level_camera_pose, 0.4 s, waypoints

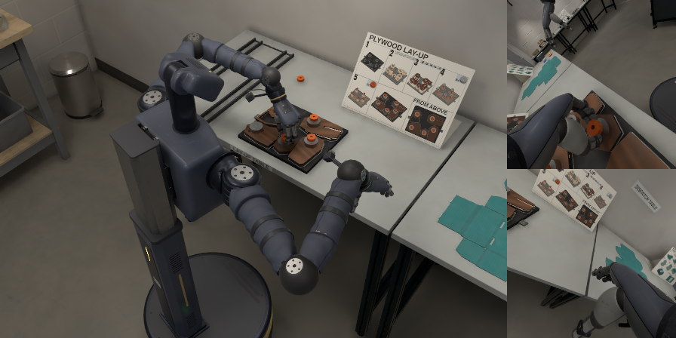R 285 1195 1017, 0 100 0, 78 0 62, 96, tips 15 -12 123, 21 106 124, 4 106 125, -13 107 122, -28 104 102. L 59 1283 1398, 0 100 1, -58 -1 81, 24, tips 15 -26 124, 23 -66 125, 6 -65 126, -10 -43 55, -22 -42 51. Base. Camera 1351, -3 72 69, 100 4 0
R571799504500600500578500562096t500500500i500500500m500500500r500500500l500500500 L515821599500600501442499581024t500500500i500500500m500500500r500500500l500500500 B500500500

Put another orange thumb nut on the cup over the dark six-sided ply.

L515821599500600500522500598009t501484495i500507498m500509497r500501500
